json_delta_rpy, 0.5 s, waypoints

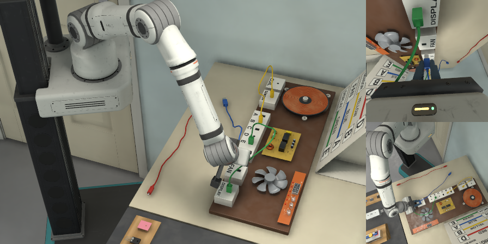R 465 -358 117, 32 61 -72, -89 46 0, 15. Base. Camera 227 -1627 1399, 5 75 -66, 99 -10 -4

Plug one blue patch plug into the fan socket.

{"arm": {"position": {"x": 4.6, "y": -1.6, "z": -18.8}, "rotation": {"roll": 0.7, "pitch": -0.4, "yaw": 0.3}, "grip": 0.00}, "base": {"forward": -0.2, "left": 0.0, "turn_left": 0.0}}
